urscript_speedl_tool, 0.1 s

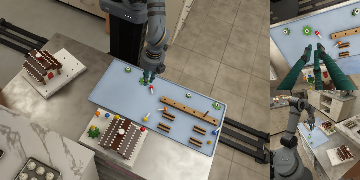R 134 894 604, 0 100 0, 100 0 6, 22. Base. Camera 1008, 7 85 52, 100 -8 0

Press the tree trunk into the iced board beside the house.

speedl(in_tool([0.000, 0.000, 0.000, 0.00, 0.00, 0.00]), a=5)
rq_move(211)
set_base([0.000, 0.109, 0.00])
